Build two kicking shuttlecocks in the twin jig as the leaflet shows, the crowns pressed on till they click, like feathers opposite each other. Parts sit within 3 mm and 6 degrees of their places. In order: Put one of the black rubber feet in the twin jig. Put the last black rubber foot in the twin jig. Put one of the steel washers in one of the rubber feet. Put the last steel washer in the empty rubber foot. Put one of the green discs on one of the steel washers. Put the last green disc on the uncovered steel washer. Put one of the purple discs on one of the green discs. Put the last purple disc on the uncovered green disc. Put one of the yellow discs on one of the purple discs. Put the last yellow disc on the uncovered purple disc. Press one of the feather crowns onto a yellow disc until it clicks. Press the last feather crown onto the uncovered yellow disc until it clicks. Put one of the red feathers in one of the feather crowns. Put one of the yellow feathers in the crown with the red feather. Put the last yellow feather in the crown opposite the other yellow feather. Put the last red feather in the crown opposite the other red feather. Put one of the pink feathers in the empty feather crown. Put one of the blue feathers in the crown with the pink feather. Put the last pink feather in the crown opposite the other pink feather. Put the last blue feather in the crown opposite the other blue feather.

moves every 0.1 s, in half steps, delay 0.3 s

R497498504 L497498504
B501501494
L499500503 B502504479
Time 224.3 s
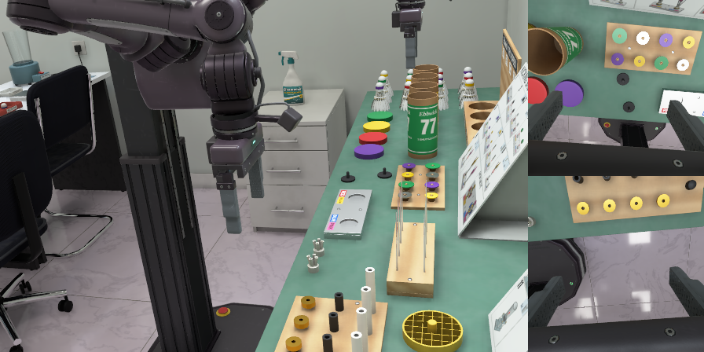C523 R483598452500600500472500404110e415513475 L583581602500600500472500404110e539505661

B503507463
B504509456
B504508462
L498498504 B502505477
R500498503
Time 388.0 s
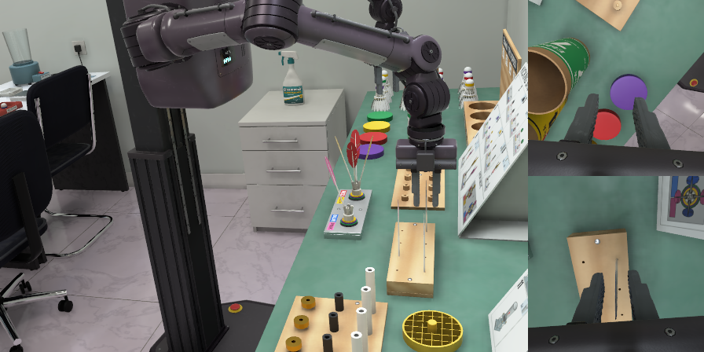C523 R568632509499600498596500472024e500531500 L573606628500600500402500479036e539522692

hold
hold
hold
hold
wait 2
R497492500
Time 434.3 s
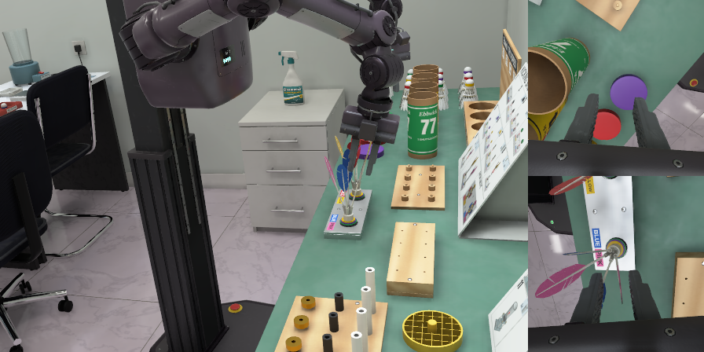C523 R538619531477597506593524474027e493517498 L573606628500600500402500479036e539522692

R500452510502470496500
R497472512505448494500
R493480515506438491500
R493480517505436489503
R491480521505438489494
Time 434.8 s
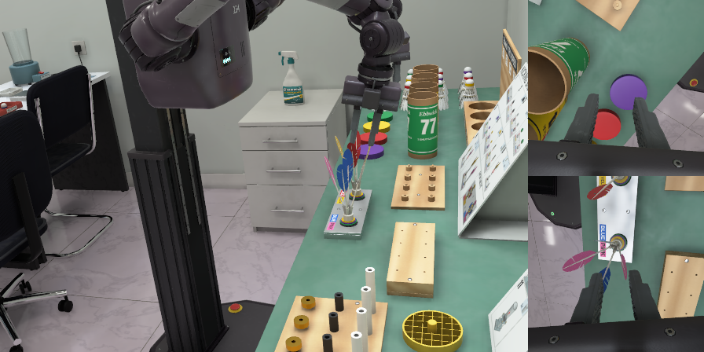C523 R540603533479598504597521490027e490507501 L573606628500600500402500479036e539522692

R489482523506438491500e489472515
R490482524504438492500
R491480526504438492504
R489480525506438491500
R487480524507438490500
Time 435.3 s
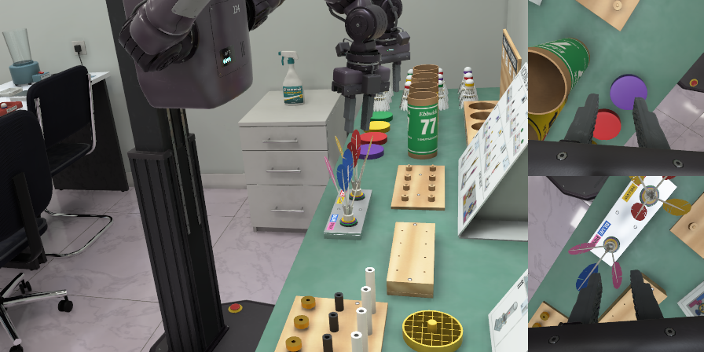C523 R539598538488599498586512549030e487500504 L573606628500600500402500479036e539522692

R488482521506438491500
R488486518506440491500e483480504
R493498517504458492500
R495508513502478496500
R496508508502490499500
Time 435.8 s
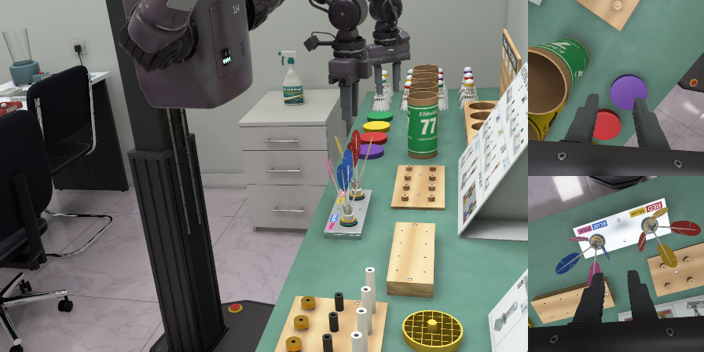C523 R537594545497600499543502590024e482493505 L573606628500600500402500479036e539522692

hold
R496500498
hold
hold
hold
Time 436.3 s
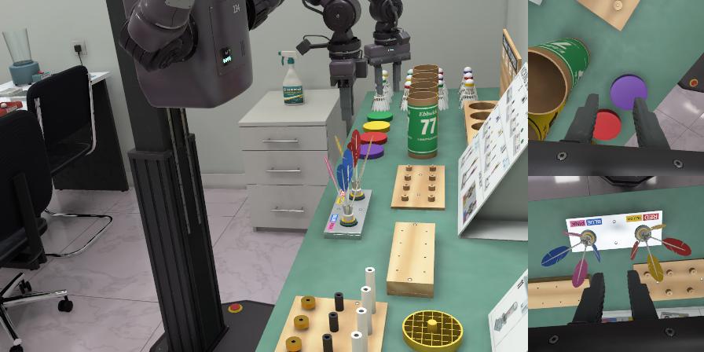C523 R536595548500600500528500596024e480492506 L573606628500600500402500479036e539522692

R506504505498524504503
R515512511496548508500
R516516516496556508500
R514516517496558508500
R514514517494560509500
R516512516494560509500
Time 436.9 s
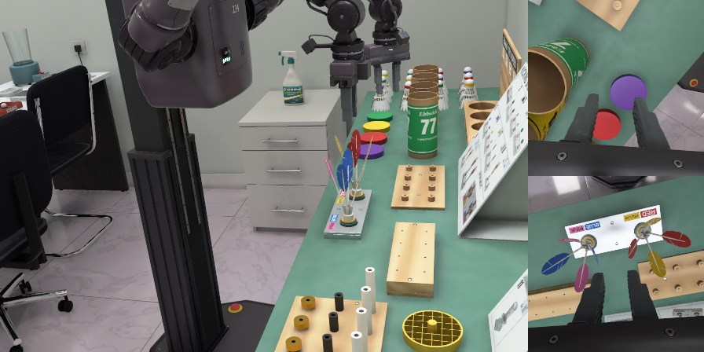C523 R538596549497600499545502589025e484494508 L573605628500600500402500479036e539522692

R517510513496560508500e531524527
R515510514496560508500
R514512517496558508500
R516514518494558509500
R514514517494560509500
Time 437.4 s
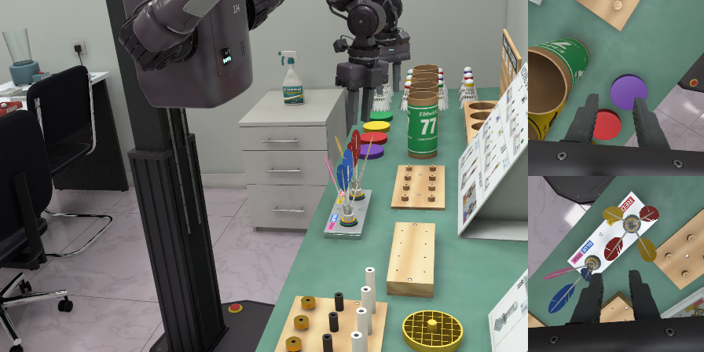C523 R543600554487599499586512550027e494501513 L573606628500600500402500479036e539522692

R512514516496560508500
R509516513495552506500
R507522510496544505500e517524513
R500542510500526503500e514524510
R493562510500508500500
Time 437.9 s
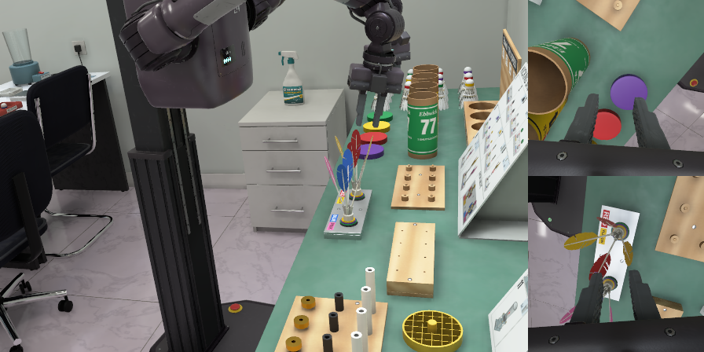C523 R548604559479598504598521494027e501510517 L573606628500600500402500479036e539522692

R489558508
R490542503
R492524499
R493510500500500500480
R496502501
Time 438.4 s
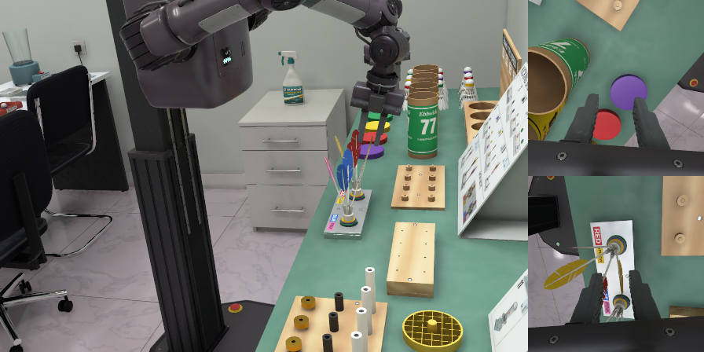C523 R548617562478597506593523473027e505518518 L573606628500600500402500479036e539522692

hold
hold
hold
hold
R496498498500500500524
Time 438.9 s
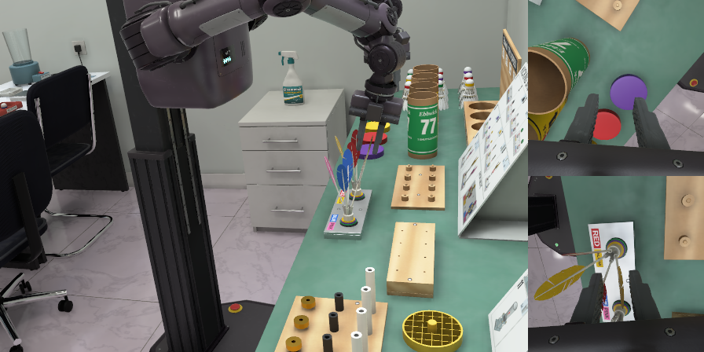C523 R547620562477597506593523473022e506521518 L573606628500600500402500479036e539522692

hold
R497498500
hold
hold
hold
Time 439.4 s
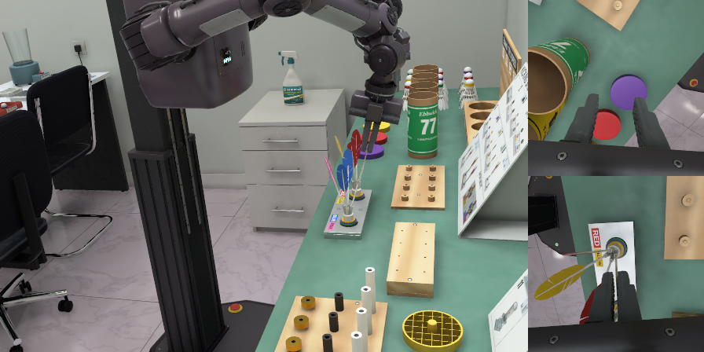C523 R547620562477597506593524473011e506521518 L573606628500600500402500479036e539522692

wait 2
R502476499
R507450495
R503432490500498497500
R496426488500490497497
R494444485502470496507
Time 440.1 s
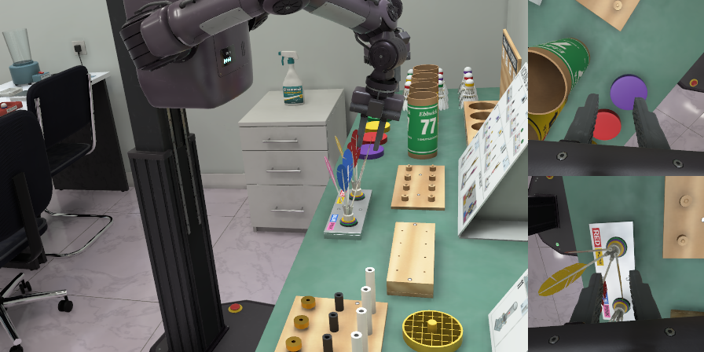C523 R548616562477597506593524473027e506520518 L573606628500600500402500479036e539522692

R490468483504448495500
R484480482504438492500e481462504
R482482481506438491500e476460497
R479480481506438491500
R477480482506438491500
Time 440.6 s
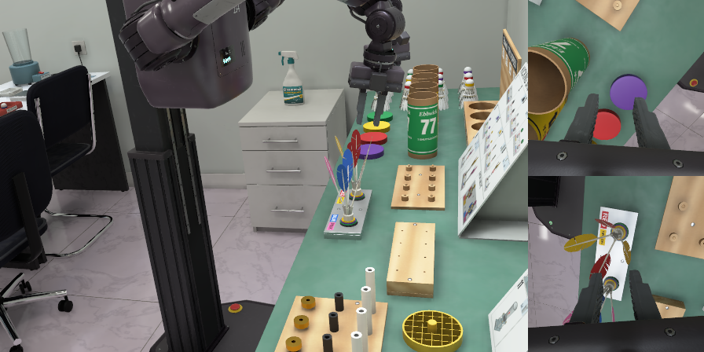C523 R548602558480598502598520502026e501509518 L573606628500600500402500479036e539522692

R476480480505438489500
R476480480505438489500
R476480480506438491500
R476480483504438492500
R478482483504440492500e463472487
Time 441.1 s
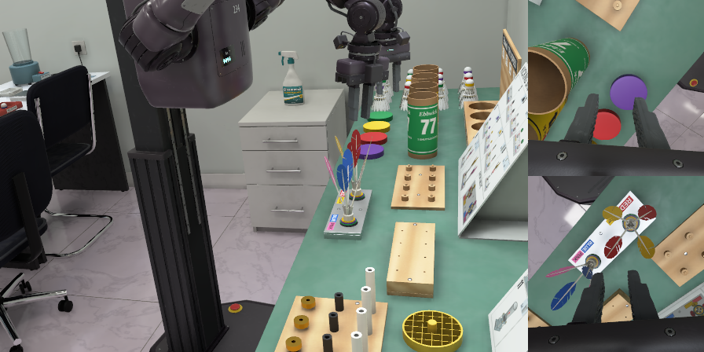C523 R542597553490599498580509559024e492498514 L573606628500600500402500479036e539522692

R482486486506442491500e465476488
R485496489504456492500e476488487
R486508490502474496500
R491508494502488499500
hold
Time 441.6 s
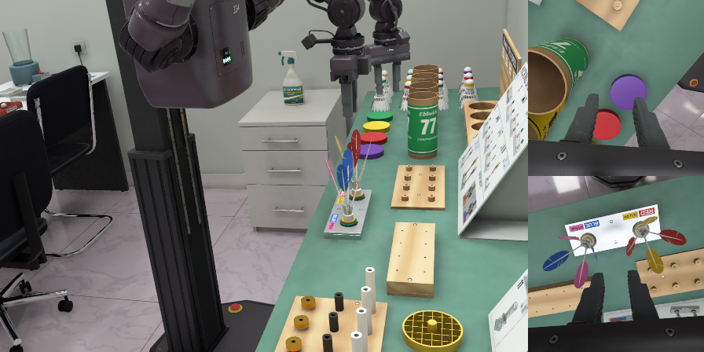C523 R537593549499600499536501593024e481490509 L573606628500600500402500479036e539522692

hold
hold
hold
hold
hold
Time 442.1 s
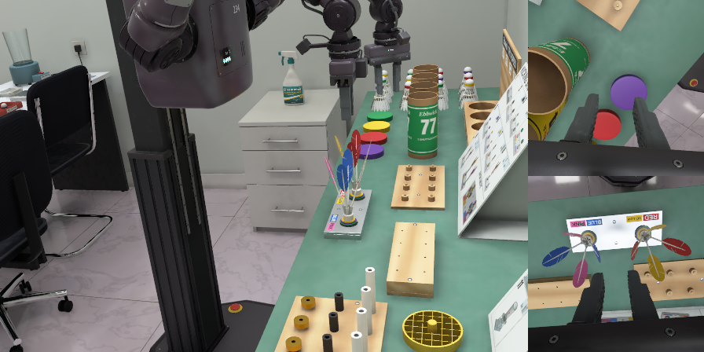C523 R536594548500600500528500596024e480490507 L573606628500600500402500479036e539522692

hold
R497500500
hold
hold
hold
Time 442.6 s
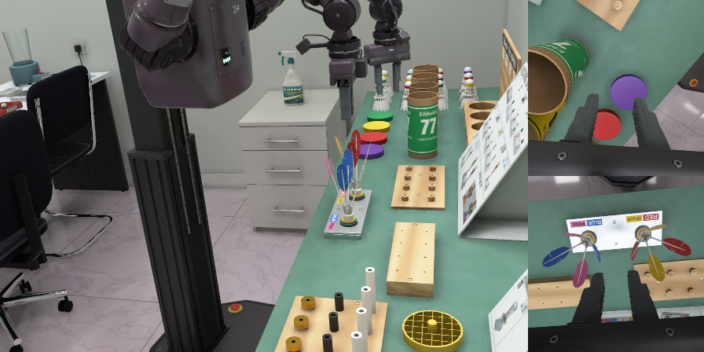C523 R536594548500600500528500596024e480490507 L573606628500600500402500479036e539522692

done
